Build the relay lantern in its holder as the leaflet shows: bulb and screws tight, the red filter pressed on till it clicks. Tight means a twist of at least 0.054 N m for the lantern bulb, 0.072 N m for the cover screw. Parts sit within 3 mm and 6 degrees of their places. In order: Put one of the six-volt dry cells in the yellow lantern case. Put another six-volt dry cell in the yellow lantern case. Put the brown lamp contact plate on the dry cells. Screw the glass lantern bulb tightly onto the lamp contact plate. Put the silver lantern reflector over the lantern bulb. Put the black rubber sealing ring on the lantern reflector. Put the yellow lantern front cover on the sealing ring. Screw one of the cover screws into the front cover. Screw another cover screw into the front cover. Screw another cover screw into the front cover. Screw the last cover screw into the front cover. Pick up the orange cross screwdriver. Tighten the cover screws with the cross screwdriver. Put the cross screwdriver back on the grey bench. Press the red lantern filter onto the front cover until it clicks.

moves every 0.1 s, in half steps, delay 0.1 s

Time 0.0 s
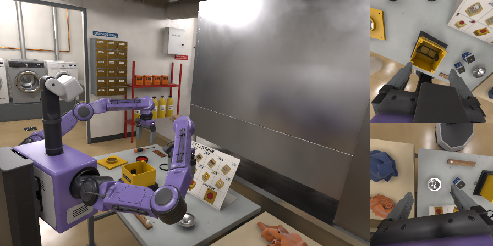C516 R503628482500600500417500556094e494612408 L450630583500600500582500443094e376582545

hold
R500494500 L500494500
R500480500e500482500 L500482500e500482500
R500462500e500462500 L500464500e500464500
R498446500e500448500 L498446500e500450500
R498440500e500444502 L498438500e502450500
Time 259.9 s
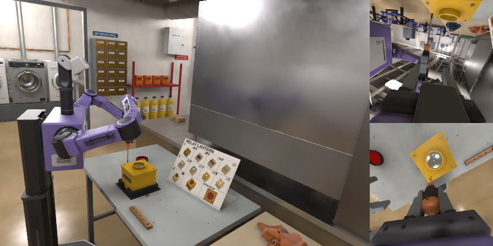C516 R423629580498600499536500407033e444584499 L422627609531507405595500532056e331592687

R476512505500468500500
hold
hold
hold
hold
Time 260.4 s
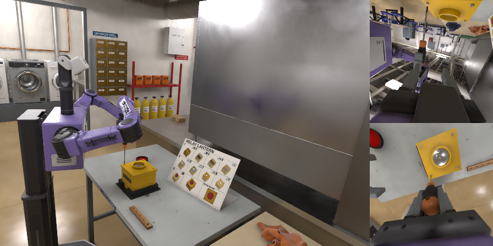C516 R419631581498600498552500415033e445587502 L422627609531507405595500532056e331592687

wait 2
R500500500
R500502500500502500500
R500504500500516500500
R500506500500532500500
R500506498500544500500
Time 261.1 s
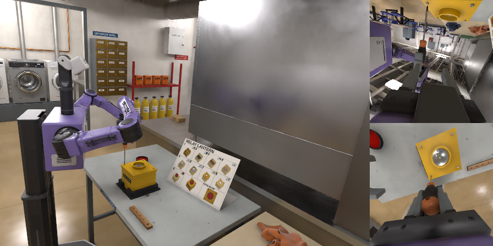C516 R420632581498600498550500413033e445587502 L422627609531507405595500532056e331592687

R498504498500548500500
R500502500500548500500
R500502500500548500500
R500502500500548500500
R500504500500548500500
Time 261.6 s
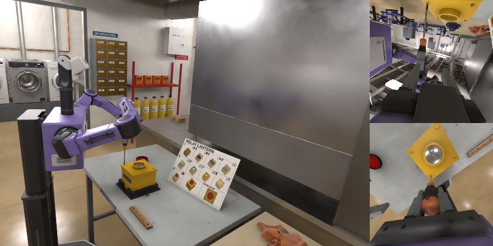C516 R419633581497600499516500401033e443582500 L422627609531507405595500532056e331592687

R500504500498546500500
R500504500498546500500
R500506500498548500500
R500506500498548500500
R500504500500548500500
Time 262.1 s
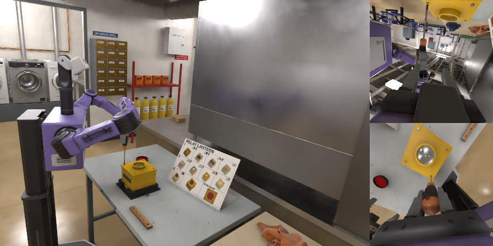C516 R419633581497600500479500402033e440577499 L422627609531507405595500532056e331592687

R500504498500546500500
R500504500498546500500
R500506500498546500500
R500506500498548500500
R500504498500548500500
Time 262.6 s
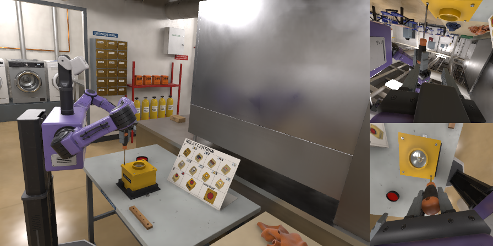C516 R419633581497600501445500416033e437571498 L422627609531507405595500531056e331592687

R500504498500548500500
R500506500498548500500
R500506500498548500500
R500506500498546500500
R500504500498546500500
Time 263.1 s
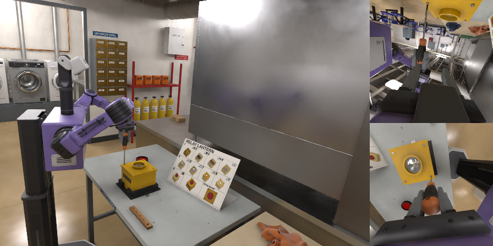C516 R420633581498600502418500442033e433565497 L422627609531507405595500531056e331592687

R500504500498546502500
R500504498500548502500
R500504498500548500500
R500504498500548500500
R500504500498546500500
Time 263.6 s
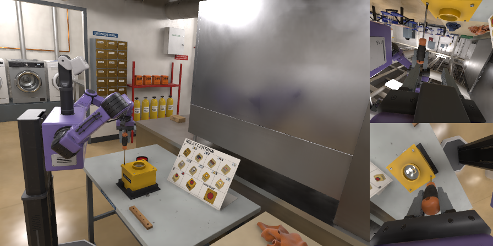C516 R420633581499600503403500476033e428559498 L422627609531507405595500531056e331592687

R500500500500500500500
hold
hold
hold
R500500500
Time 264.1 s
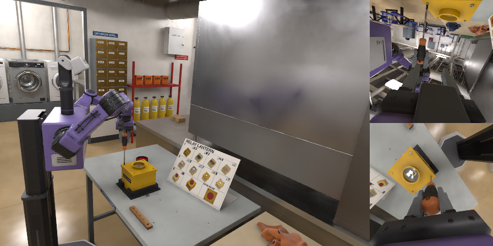C516 R420633581499600503401500483033e427558498 L422627609531507405595500532056e331592687

hold
R500494500
R500486500
R513482485500478500500e511512479
R530486461500442500500e528534455
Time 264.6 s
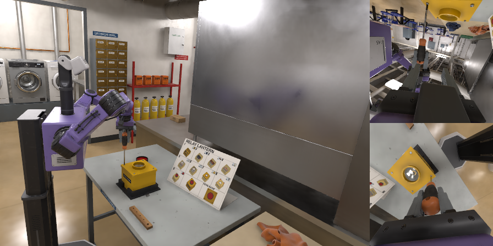C516 R420632581499600503402500483033e427558497 L422627609531507405595500532056e331592687

R549492438500410500500e541558432
R560496425500392500500e540568422
R566496419500386498500e534574420
R564496419498382498500e526572423
R558502427498388498500e519568435
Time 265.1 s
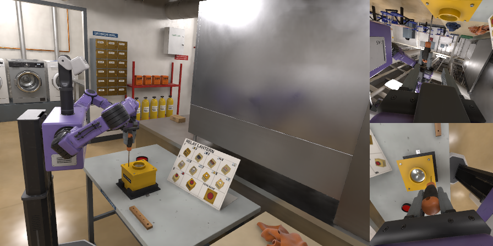C516 R430630568498600503431500427033e434569483 L422627609532507405595500532056e331592687

R547510440498396500500e515562449
R534514460498424500500
R517510479500458500500
hold
hold
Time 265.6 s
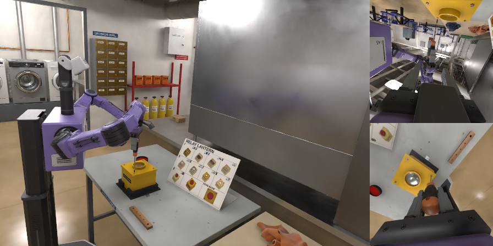C516 R440632556497600500493500400033e437581473 L422627609532507405595500532056e331592687

hold
hold
hold
hold
R500502500
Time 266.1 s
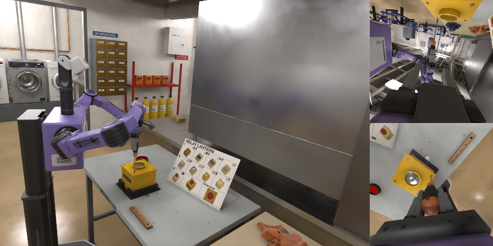C516 R439632556497600500494500400033e437582472 L422627609531507405595500532056e331592687

R500504500500510500500
R500506500500526500500
R500506500500540500500
R500504500500546500500
R500504500500548498500
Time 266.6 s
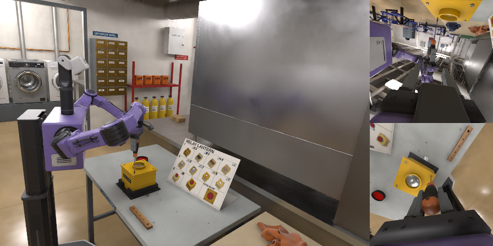C516 R439633556497600501478500403033e436581472 L422627609531507405595500532056e331592687

R500504500500548498500
R502504502500548500500
R502504502500546500500
R502504500500548500500
R502506500500548498500
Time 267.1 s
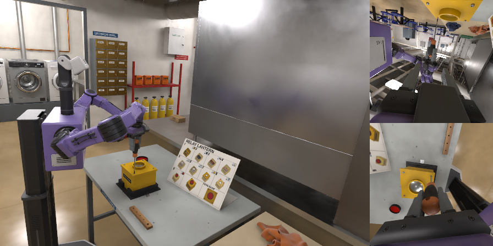C516 R439633556497600502444500417033e434577472 L422627609531507405595500531056e331592687

R502504500500548500500
R502504500500546500500
R502504500500546500500
R500504500500548500500
R500504500500548498500
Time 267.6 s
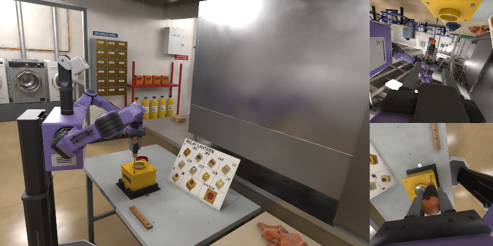C516 R439633556498600503418500443033e432573472 L422627609531507405595500532056e331592687

R502504500500548500500
R502500500500488500500
hold
hold
hold
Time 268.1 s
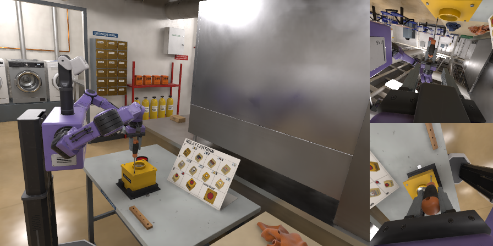C516 R440633556498600503414500449033e430571472 L422627609531507405595500532056e331592687

hold
R500490500
R504482504500496500500
R521482517500480500500e513506521
R540488536500460500500
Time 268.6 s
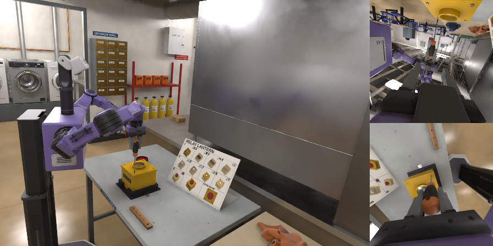C516 R440631557498600503415500447033e430570472 L422627609531507405595500532056e331592687

R565494555500436500500
R583496568500422498500
R590498575500416498500e544538584
R587498570500418498500
R567506555502428498500
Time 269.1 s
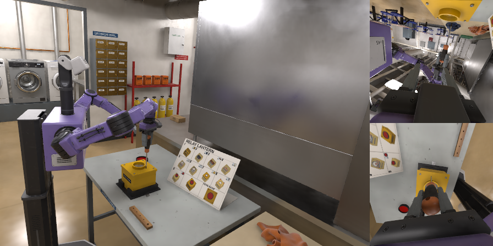C516 R456630570497600501453499412033e438575485 L422627609532507405595500532056e331592687

R546512538502444498500
R523512519502466498500
hold
hold
hold
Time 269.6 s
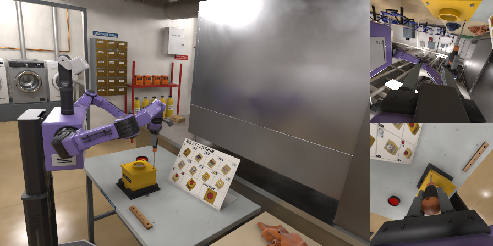C516 R464631576497600501484500401033e442581495 L422627609531507405595500532056e331592687

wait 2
R500502500
R500504498
R498506498500508500500
R500506498500524500500
R500504500500538500500
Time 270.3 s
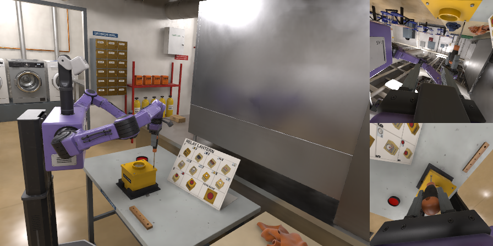C516 R464632576497600501483500402033e442581495 L422627609531507405595500532056e331592687

R500504500500546500500
R500504500500548500500
R500506500500548500500
R500506500498548500500
R500506500498548500500
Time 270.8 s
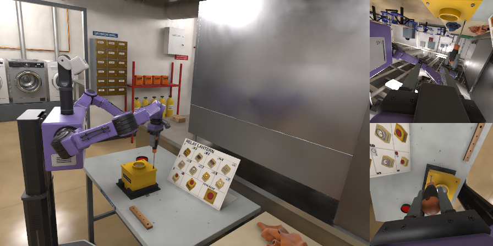C516 R464633576498600502451501413033e441578495 L422627609531507405595499531056e331592687

R500504500498548500500
R500504500500548500500
R500506500500546500500
R502506500500548500500
R502500500500494500500
